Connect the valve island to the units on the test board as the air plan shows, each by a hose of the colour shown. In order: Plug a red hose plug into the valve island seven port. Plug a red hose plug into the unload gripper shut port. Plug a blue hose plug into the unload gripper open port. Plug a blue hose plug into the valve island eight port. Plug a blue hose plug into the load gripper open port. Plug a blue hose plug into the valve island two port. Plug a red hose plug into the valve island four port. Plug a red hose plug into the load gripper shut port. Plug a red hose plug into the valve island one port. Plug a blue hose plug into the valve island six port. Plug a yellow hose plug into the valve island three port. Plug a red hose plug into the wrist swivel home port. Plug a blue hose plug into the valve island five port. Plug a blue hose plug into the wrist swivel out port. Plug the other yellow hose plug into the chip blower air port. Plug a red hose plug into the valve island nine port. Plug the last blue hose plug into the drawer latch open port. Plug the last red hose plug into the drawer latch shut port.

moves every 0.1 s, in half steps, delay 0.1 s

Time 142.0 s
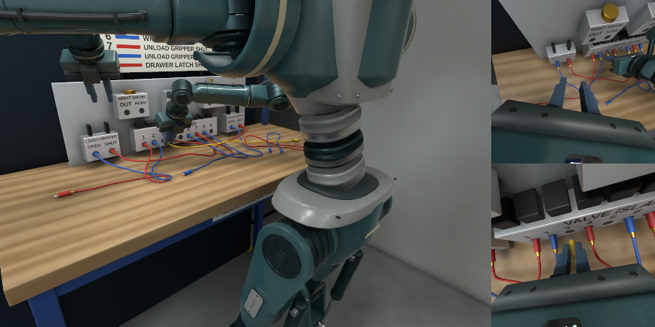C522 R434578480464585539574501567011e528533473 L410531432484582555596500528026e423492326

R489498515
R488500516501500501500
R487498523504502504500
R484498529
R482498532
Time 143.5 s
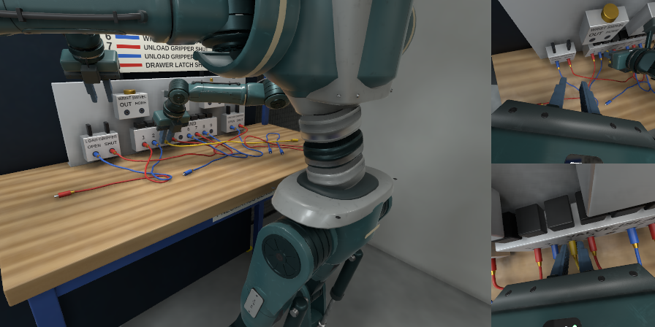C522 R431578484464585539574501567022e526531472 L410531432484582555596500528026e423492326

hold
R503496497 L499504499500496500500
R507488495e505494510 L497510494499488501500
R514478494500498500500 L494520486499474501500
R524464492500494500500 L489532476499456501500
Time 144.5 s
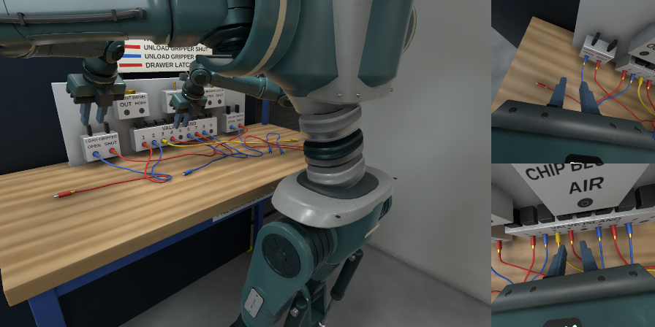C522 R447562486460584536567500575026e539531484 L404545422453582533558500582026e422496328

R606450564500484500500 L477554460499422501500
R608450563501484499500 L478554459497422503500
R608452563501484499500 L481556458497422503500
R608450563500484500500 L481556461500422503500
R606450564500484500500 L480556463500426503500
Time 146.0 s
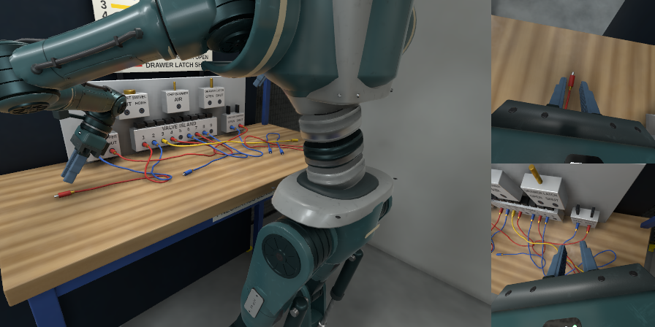C522 R512531524447582522538500592026e612508500 L393576404455582464437500578026e420513350

L499508499
L496516496
L494526495501500499500
R500500500500498500500 L494532495
L494530495
L494524495
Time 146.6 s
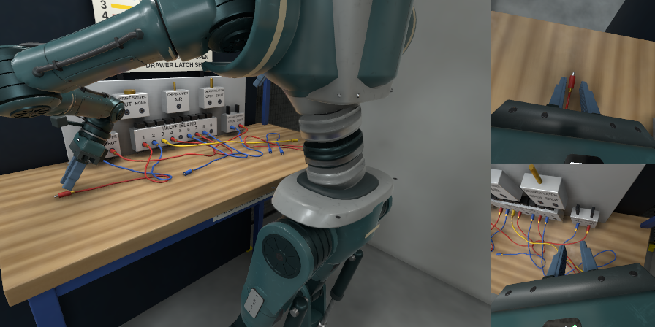C522 R512531524447582522538500593026e612508500 L392581403456582464437500578026e421515350

L497516497
L499510499
hold
hold
L499502499500500500474
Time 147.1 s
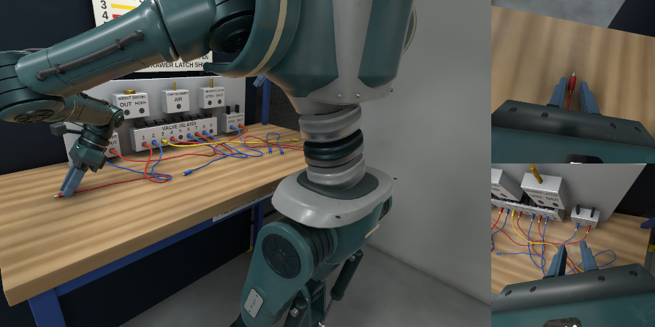C522 R512531524447582522538500593026e612508500 L391585403456582464438500578026e422516350

hold
hold
hold
hold
hold
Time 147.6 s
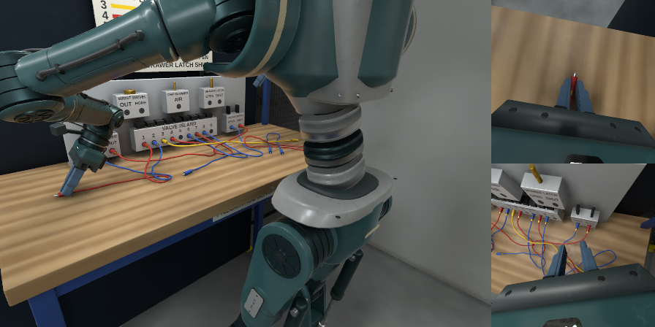C522 R512531524447582522538500593026e612508500 L391585403456582465438500578010e421516350

L500496500500502500500
L501488501500504500500
L505472507501508499500
L511458515503514494500
L521448527504522490500e491470489
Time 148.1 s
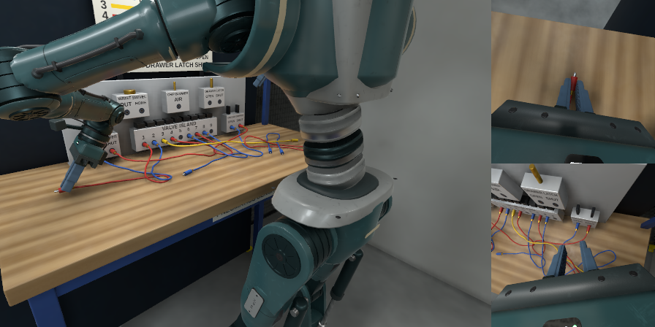C522 R512531524447582522538500593026e612508500 L392581404455583467441500581010e421515349

Re501494501 L533442544508532485500
L548442563510540480500
L559448575510546474500
L566448585507552474500
L566446587505554477500
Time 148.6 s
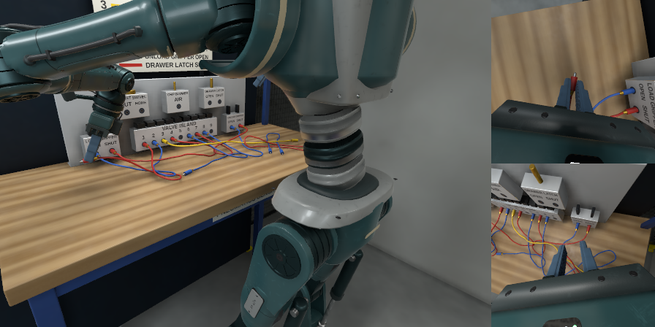C522 R512531524447582522538500593026e612508501 L404566419462592489474501597010e419509348

L566446587503556484500e494482548
L564444588503558494500
L557444589503560506500
L551442595505562515500
L544446594510560522500
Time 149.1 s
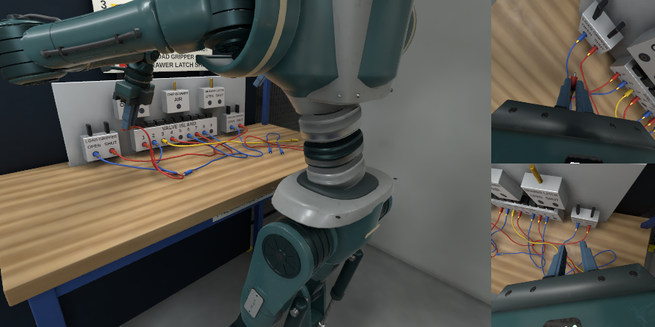C522 R512531524447582522538500593026e612507501 L421550442465593510529500596010e418505362

L537456593514556523500
L523474585514548521500e505488537
L506496573512542516500e504494522
L491512557510532509500
L482524541506522503500
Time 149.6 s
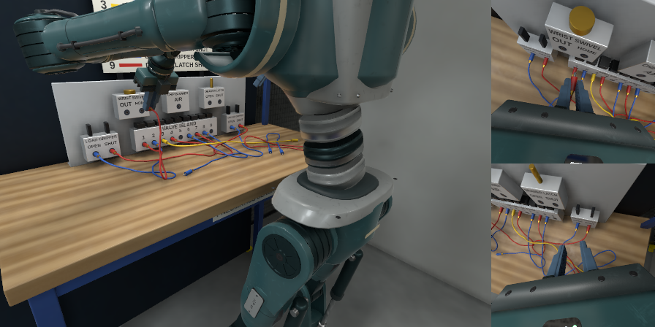C522 R512531524447582522538500593026e612507501 L428543465459583538569501573010e419502374

L480524525503512500500
L487516515
L493506507500502500500
L496502504
hold
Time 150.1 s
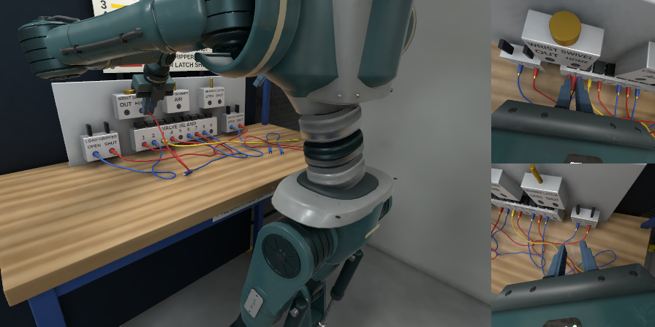C522 R512531524447582522538500593026e612507501 L425547470462582542574500567010e420504375

hold
hold
hold
hold
hold
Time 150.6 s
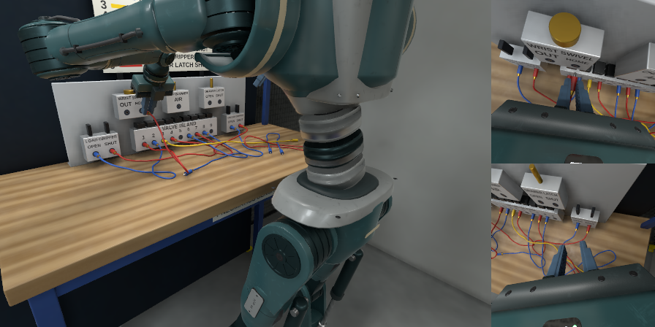C522 R512531524447582522538500593026e612507501 L425547470462582542574500567010e420504375

hold
hold
hold
hold
hold
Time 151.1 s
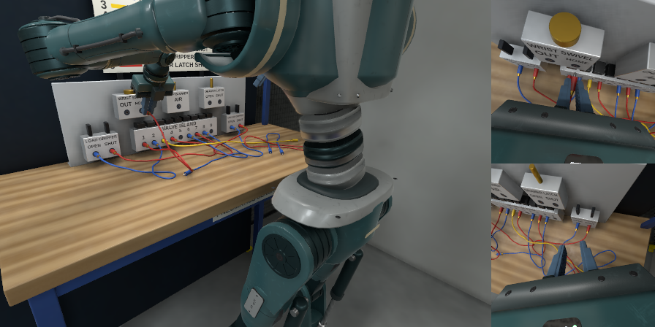C522 R512531524447582522538500593026e612507501 L425547470462582542574500567010e420504375

hold
hold
hold
hold
L497498500
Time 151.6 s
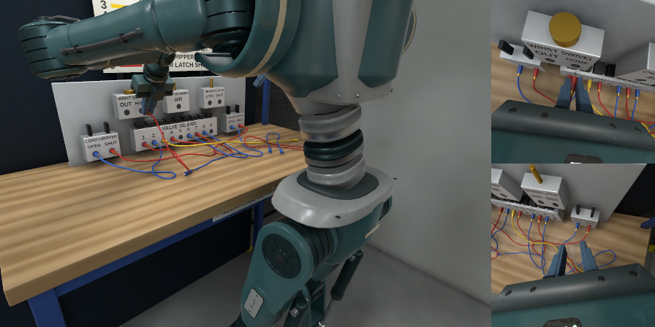C522 R512531524447582522538500593026e612507501 L425547470462582542574500567010e420504375

L493496502
L492496503
L492498506
L492500509
L489500512
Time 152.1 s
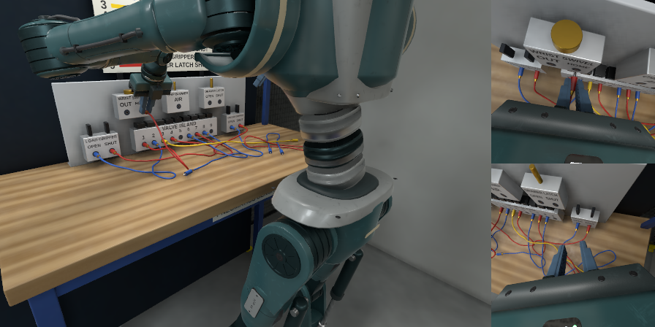C522 R512531524447582522538500593026e612507501 L423546471462582542574500567010e420503375

L487498515501500501500
L481496515504498504500
L478496518
L474496520504500504500
L474496520
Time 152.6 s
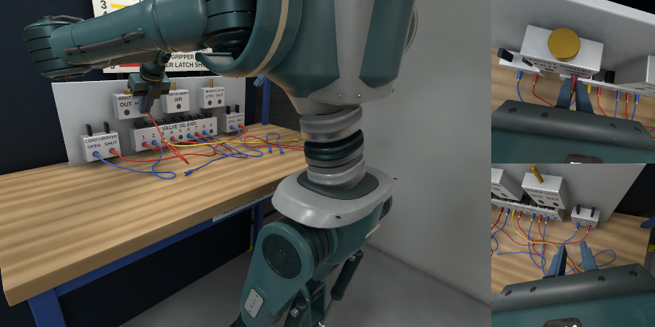C522 R512531524447582522538500593026e612507501 L421546473462582542574500567010e421504377

L482496514
L490496505504498504500
L499498499501498501500
L501498499
L501498499
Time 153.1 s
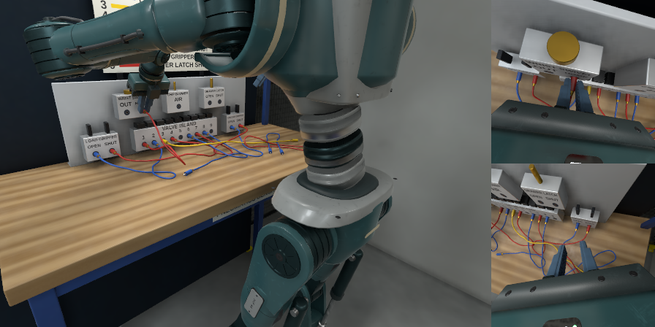C522 R512531524447582522538500593026e612507501 L421546474462582542574500567010e421504377

L501498499500500500500
hold
L501498499500500500515
hold
hold
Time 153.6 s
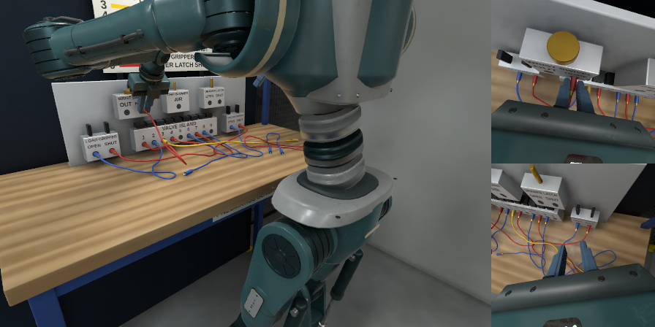C522 R512531524447582522538500593026e612507501 L421546474462582542574500567017e421504377

hold
R500502500
R503506494498494496500 L503494497
R506512487498484493500 L505486491500502500500e495486493
R515522478496468486500 L509474484500504500500
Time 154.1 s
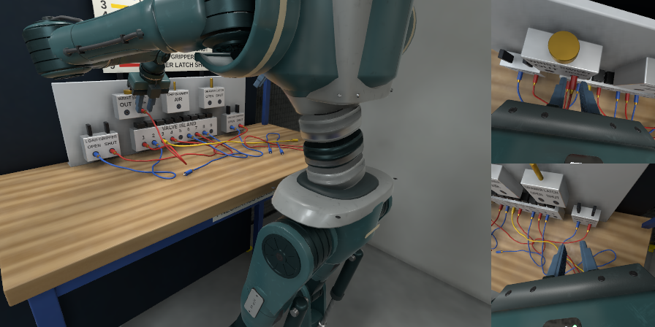C522 R512532523448583519535500594026e612507501 L421545473462582542574500567025e421504377

R523532469495456479500 L510464474500508500500
R528540463497444476500 L505460459499514499500
R531548460499436475500 L494464438499518499500
R533550460502432477500 L481472420501524499500
R532550464502428483500 L469478407501530499500
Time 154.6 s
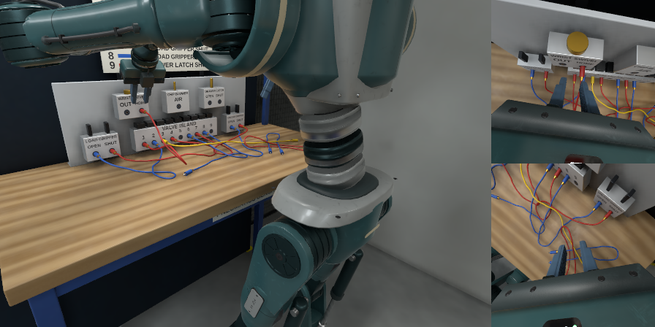C522 R519542514462593496487499599026e612508501 L422536461467582546582500558025e418499366

R531552466504426490500 L464482400500532497500
R527552465501428496500 L464484403500530497500
R524552465497428503500 L469486415500526500500
R524552462490428508500 L474490430500522500500
R525550461485430511500 L481494456500514500500
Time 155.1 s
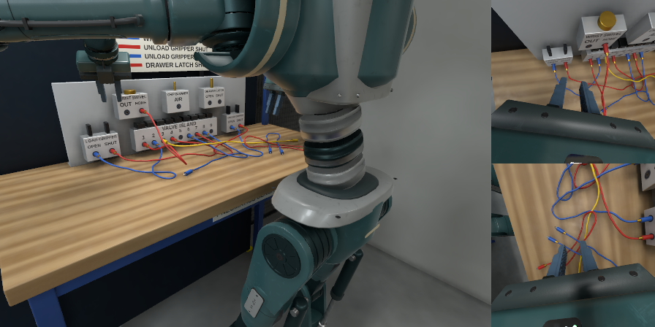C522 R527557504476594475427500568026e612511500 L412531436480582554594500534025e420495334

R526550459481432512500 L489496476500508500500
R528552458476432511500 L495498490
R526550459475436507500 L498500496
R522548466480446504500
R516544474487458502500
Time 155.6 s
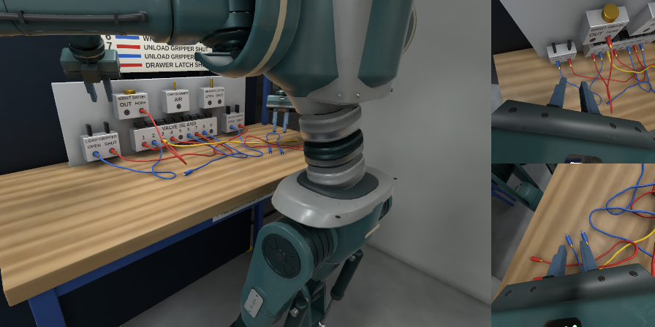C522 R534571493493584447401500513026e610518498 L410531431483582555596500528025e423493326

R510532483494472500500
R505522491497484500500 L500500500
R501512496
hold
hold
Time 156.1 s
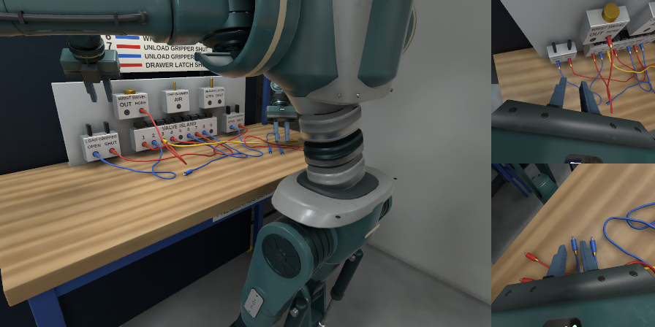C522 R535577490503582442400499495026e605522498 L410531431483582555596500529025e423493326

hold
R500508500503500500500
R501516499506498500500
R503524494508498500500
R501530493508500500500
R501530493507500501500
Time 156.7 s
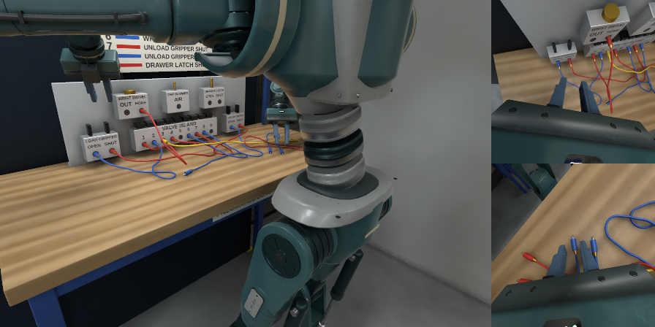C522 R536580489503584446400500494026e605523497 L410531431483582555596500529025e423493326

R501526493506500500500
R501516496
R500508500
hold
hold
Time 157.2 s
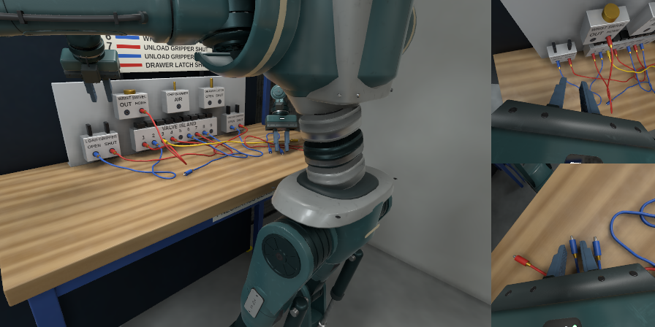C522 R536586488503586449400501494026e606525496 L410531431483582555596500529025e423493326

R499500499
hold
hold
hold
R500500500500500500474
hold
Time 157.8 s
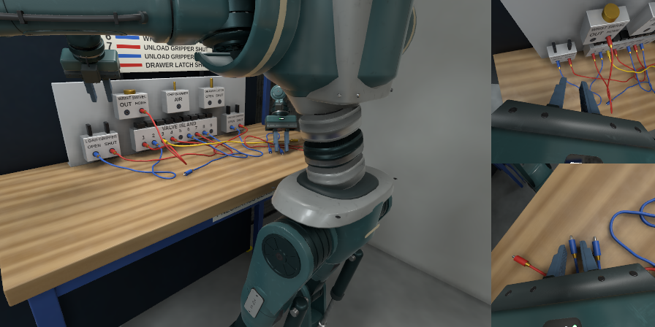C522 R536586488503586449400500494026e605525496 L410531431483582555596500529025e423493326

hold
hold
hold
hold
R501494501
R500486503500504500500
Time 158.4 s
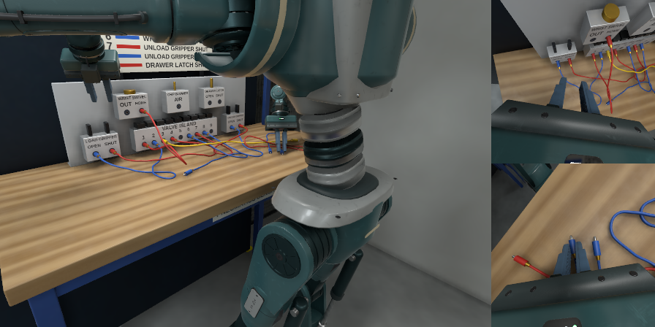C522 R536586488503586449400500494011e605525496 L410531431483582555596500529025e423493326

R495472506501510499500
R487458505503518500500
R470448503507530498500
R450446501511544499500e499482510
R431452499515556498500
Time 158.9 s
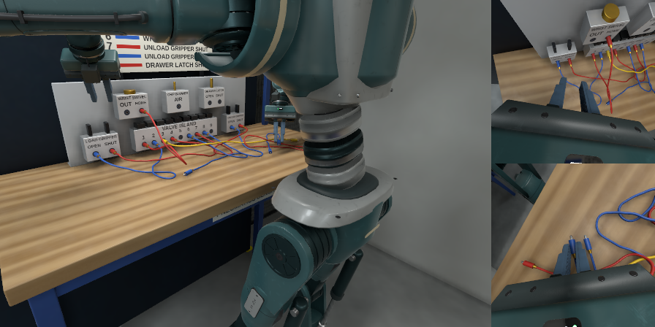C522 R531576489495588453401501513011e607522497 L410531431483582555596500529025e423493326

R416462494518564495500
R408470492518570492500
R408478492515574492500
R410482492511574491500
R410486489507574493500
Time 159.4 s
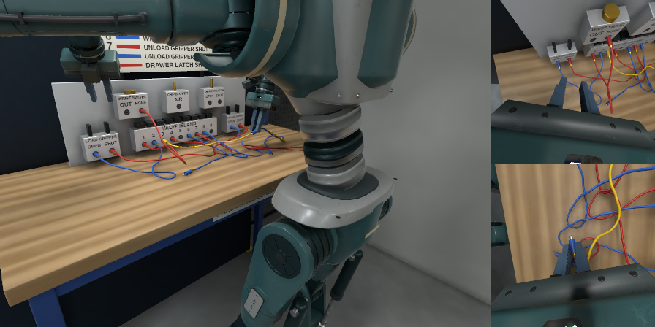C522 R508567487478595476427501569011e597524500 L410531431483582555596500529025e423493326

R412488487504576496500
R411492484501576501500
R409494485499574507500
R406498488499574513500
R406502490501574517500
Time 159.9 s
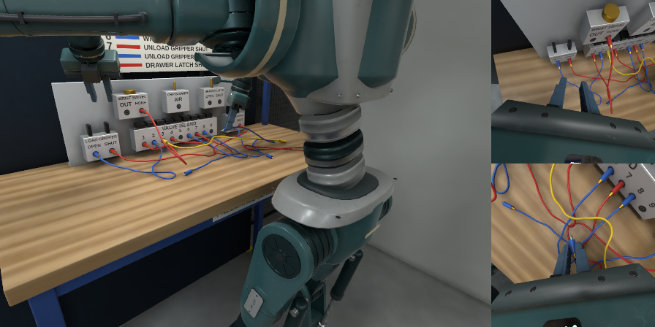C522 R483565484468595496488500599011e575531498 L410531431483582555596500529025e423493326

R411506494502572521500
R414512500505570524500
R418518504510570525500
R425528511510562522500
R436538520509552517500
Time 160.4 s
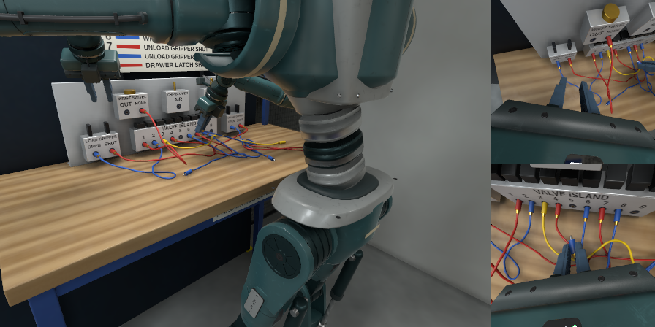C522 R460568483457587526551500586011e556539487 L410531431483582555596500529025e423493326

R448542528509540511500
R462540530506528505500
R474530525501516501500
R485518519500508500500
R492508512
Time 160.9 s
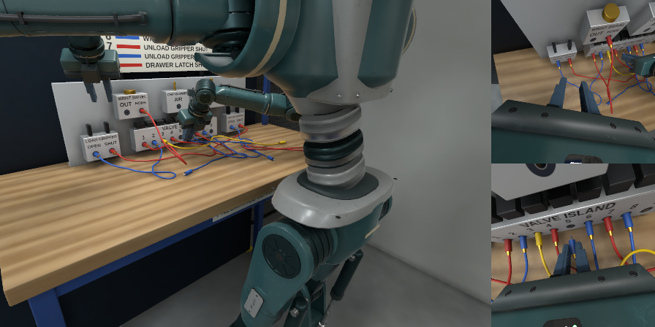C522 R448577490461582542573500568011e544542478 L410531431483582555596500529025e423493326

R496504507
hold
hold
hold
hold
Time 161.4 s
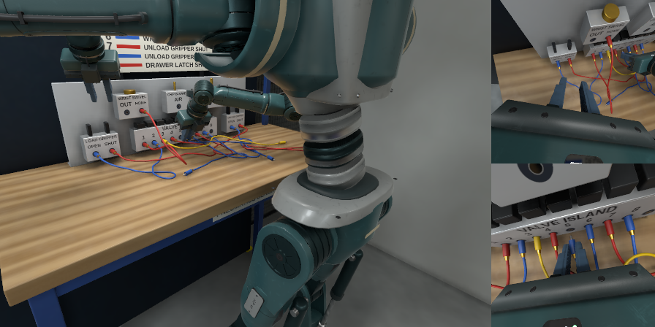C522 R448578491462582542574500568011e543542477 L410531431483582555596500529025e423493326

hold
hold
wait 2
R497502506
R492502512499502499500
R489500515e489488506
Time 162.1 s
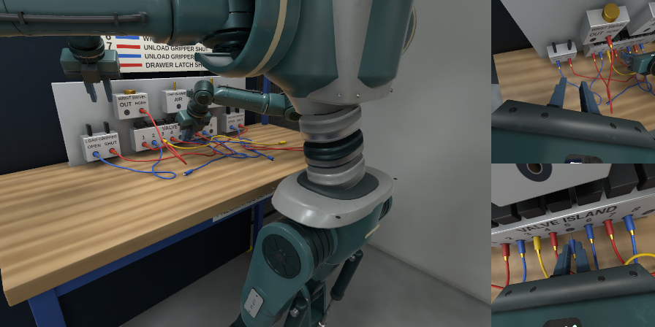C522 R448578491462582542574500568011e543542477 L410531431483582555596500529025e423493326

R488498513500500500500e492488506
R488498516503500503500
R487498520
R486496525504500504500
R483496528
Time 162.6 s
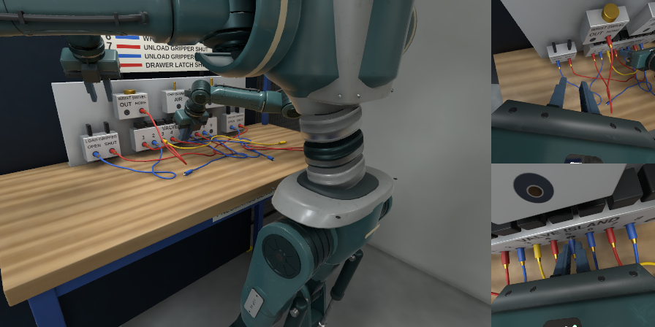C522 R445578494462583542574500567011e541539478 L410531431483582555596500529025e423493326

R483496528
hold
R495498512504502504500
R501500501501502501500
R501500499
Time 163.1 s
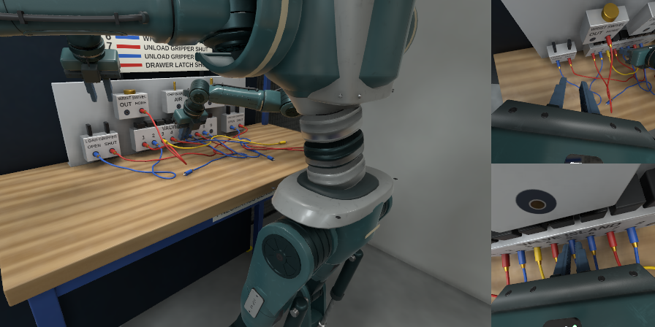C522 R444578495462583541574500568011e540539478 L410531431483582555596500529025e423493326

hold
hold
hold
R501500499500500500515
hold
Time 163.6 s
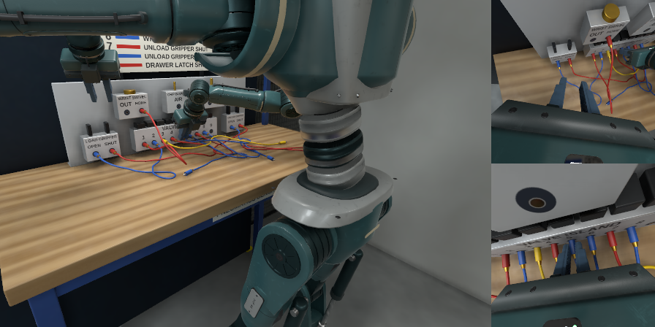C522 R444578495462583542574500567011e540539478 L410531432483582555596500529025e423493326

hold
hold
R503496500 L507502501499504499500
R506488497500498500500 L519504503496512499500
R512476492500496500500 L537506507491526498500
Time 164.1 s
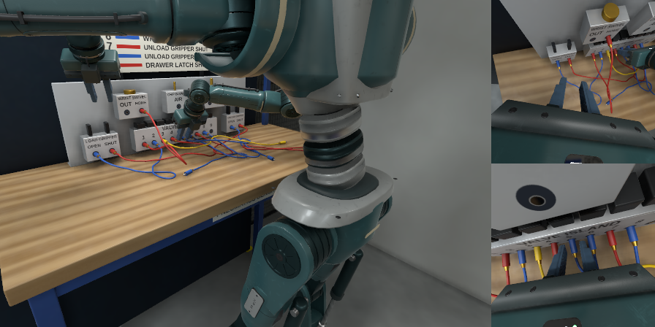C522 R445578495462583542574500567026e540539478 L410531431484582555596500528025e423493326

R524464489500494500500 L560510508486540495500e490496523
R539452495500492500500 L577516510481552497500
R559442510500488500500 L588520510479564500500
R576438526500484500500e572488552 L585520507476570503500
R593438541500482500500e591482558 L578520503476572505500
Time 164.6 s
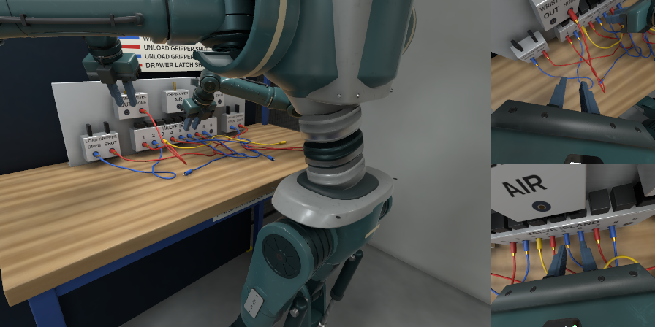C522 R453567494459583539569500572026e548539484 L427535434505590544599500487025e420494334

R602438552500482500500e602476555 L568522502480572507500
R605440554500482500500 L560522503483572506500
R603440556500480500500 L551522506486572509500
R603440556500480500500 L546522512489574509500
R603440556500480500500 L542522516493574507500
